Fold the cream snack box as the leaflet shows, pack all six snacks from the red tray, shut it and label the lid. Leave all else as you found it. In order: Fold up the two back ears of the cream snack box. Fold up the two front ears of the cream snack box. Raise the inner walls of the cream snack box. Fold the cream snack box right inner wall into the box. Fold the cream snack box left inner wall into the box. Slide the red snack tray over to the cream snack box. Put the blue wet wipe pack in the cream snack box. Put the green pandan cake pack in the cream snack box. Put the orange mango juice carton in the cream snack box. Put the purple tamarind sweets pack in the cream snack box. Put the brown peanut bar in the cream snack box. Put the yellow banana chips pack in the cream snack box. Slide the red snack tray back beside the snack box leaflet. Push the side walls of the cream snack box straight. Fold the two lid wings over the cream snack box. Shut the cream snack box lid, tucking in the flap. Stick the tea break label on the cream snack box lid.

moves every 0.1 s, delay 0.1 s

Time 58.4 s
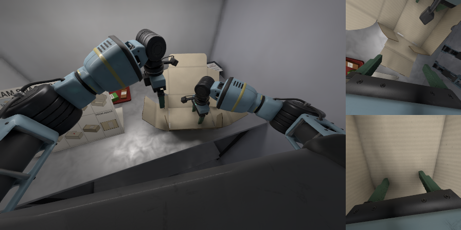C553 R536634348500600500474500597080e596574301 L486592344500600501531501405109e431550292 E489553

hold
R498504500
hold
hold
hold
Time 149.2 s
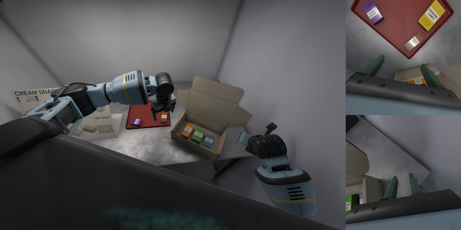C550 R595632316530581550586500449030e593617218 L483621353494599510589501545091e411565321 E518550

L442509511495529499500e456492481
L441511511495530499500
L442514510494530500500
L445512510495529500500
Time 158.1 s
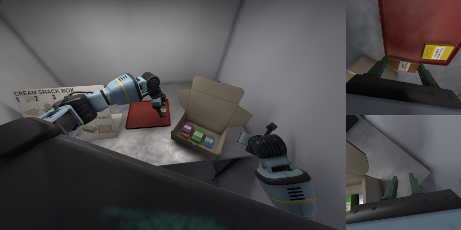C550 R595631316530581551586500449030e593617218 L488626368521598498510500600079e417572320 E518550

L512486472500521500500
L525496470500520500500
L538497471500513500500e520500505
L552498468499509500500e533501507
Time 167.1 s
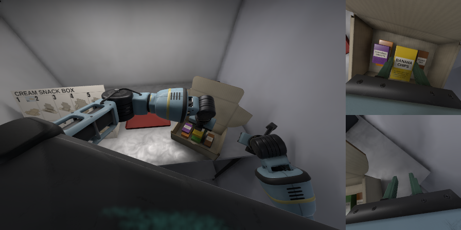C550 R595632316530581550586500449030e593617219 L538635333510598518586500449050e456573320 E518550

L500514500500500500509
L500505499
hold
L499496500
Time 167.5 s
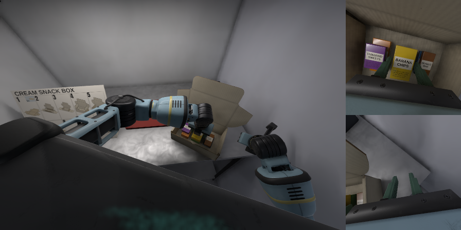C550 R595632316530581550586500449030e593617219 L539641333510598518586500449059e457575320 E518550

L500477501e497486506
L499456501500501500500e495476510
L492454504501505501500
L481465508501510503487
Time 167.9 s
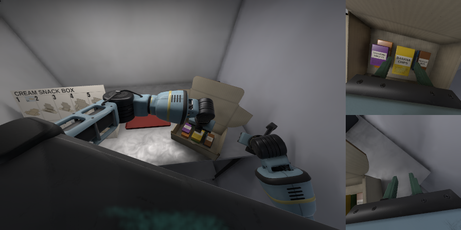C550 R595632316530581551586500449030e593617219 L538628333511598518585500447059e454568323 E518550

L468479515501516506500
L458489519502522508479
L454495521503525509500
L454496520502525509491e464485503
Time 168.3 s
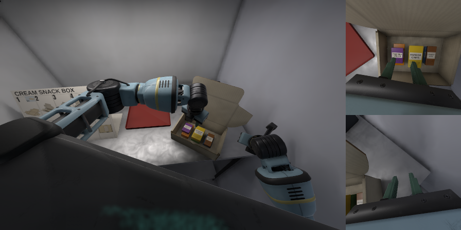C550 R595632316530581550586500449030e593617218 L523620340507598519568509427038e441562326 E518550

L456497519502524509500e466485501
L458500515502523508500e467489499
L460507509502522508500e469495497
L462513503502521508494e470498495
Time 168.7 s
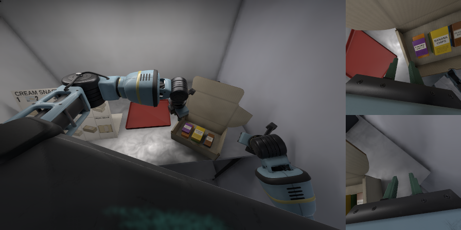C550 R595632316530581550586500449030e593617219 L505620348502598521536519409029e426557326 E518550

L465516499502519507500e473500494
L469517498502517506500
L482511498501511504500
L494504499
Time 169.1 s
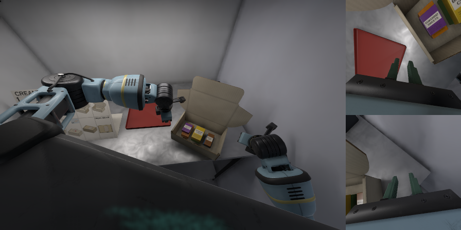C550 R595632316530581550586500449030e593617219 L491627348498597524508524403023e417557324 E518550

hold
hold
hold
L498516504
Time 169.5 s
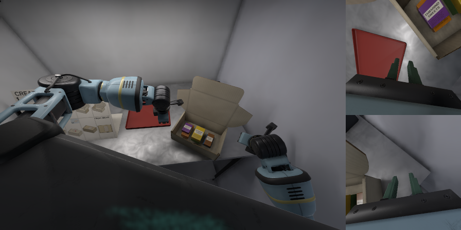C550 R595632316530581550586500449030e593617219 L490627348498597524507524403023e417557324 E518550

L497532507
L497538508
L498534508
L499528507
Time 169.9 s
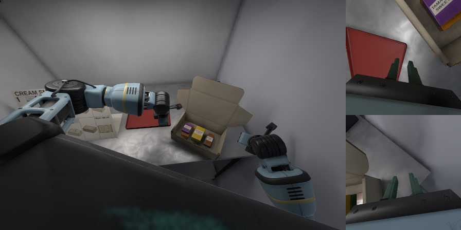C550 R595632316530581550586500449030e593617219 L489639351498597524507524403023e418564323 E518550

L500521505e505507500
L500511503
hold
hold
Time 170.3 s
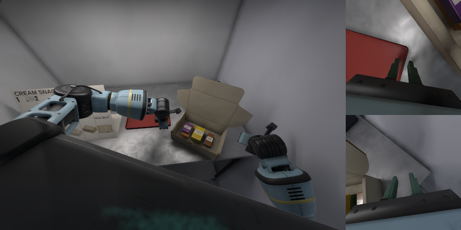C550 R595631316530581550586500449030e593617218 L489647352498597524507524403023e420566323 E518550

L500500500500500500487
L500500500
hold
hold
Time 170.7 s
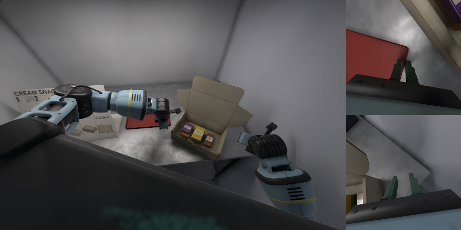C550 R595631316530581550586500449030e593617219 L489647352498597524507524403010e420566323 E518550

L500500500500500500489
hold
hold
hold
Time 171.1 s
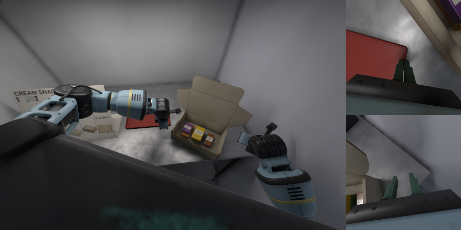C550 R595631316530581550586500449030e593617219 L489647352498597524507524403004e420566323 E518550

hold
L500500500501500500500
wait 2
L498500508
L496500518
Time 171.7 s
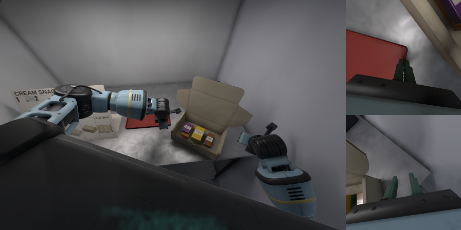C550 R595631316530581550586500449030e593617219 L489647352498597524507524403004e420566323 E518550

L495500528501499502500
L495500533501499503500
L494500534501499504500
L493500534501499505500
